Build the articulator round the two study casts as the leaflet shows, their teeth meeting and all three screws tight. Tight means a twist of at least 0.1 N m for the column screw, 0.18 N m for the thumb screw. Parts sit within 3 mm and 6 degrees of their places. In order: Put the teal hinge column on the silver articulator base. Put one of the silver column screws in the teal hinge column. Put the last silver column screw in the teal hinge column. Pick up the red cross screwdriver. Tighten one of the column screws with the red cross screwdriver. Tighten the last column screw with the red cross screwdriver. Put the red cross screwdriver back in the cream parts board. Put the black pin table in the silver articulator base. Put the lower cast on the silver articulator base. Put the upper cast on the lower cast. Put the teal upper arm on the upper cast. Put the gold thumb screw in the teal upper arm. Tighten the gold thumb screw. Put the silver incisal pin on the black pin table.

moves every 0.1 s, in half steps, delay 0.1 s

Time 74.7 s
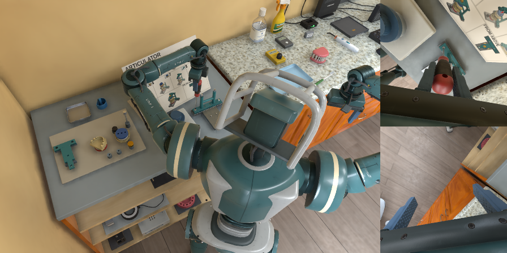C553 R640711419500600500403500525110e668645350 L509733481498600500533500594031e451680435

L500500500
L500508500
L500516500500508500500e500498500
L499514498500548500500
L500510500498592501500
L500512500498618499500
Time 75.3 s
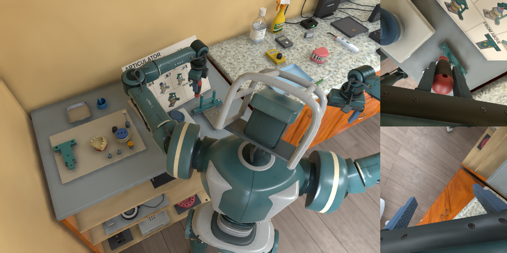C553 R640711419500600500403500525110e668645350 L510734481498600501553500585032e452680435

L498512501498622499500
L500512500498622499500
L500512500498624501500e498502499
L500512500498624501500
L498512499498624501500
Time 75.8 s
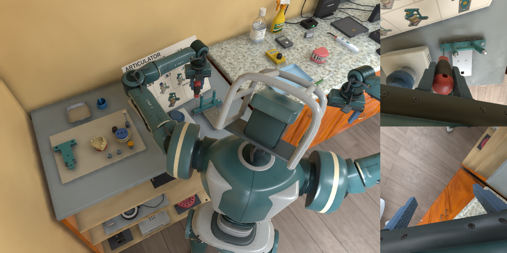C553 R640711419500600500403500525110e668645350 L510734481498600501600502492032e452681435

L498512501498624499500
L496510501498622499500
L498510501498622501500
L498510501498624501500e498502499
L498510501498624501500e500500500
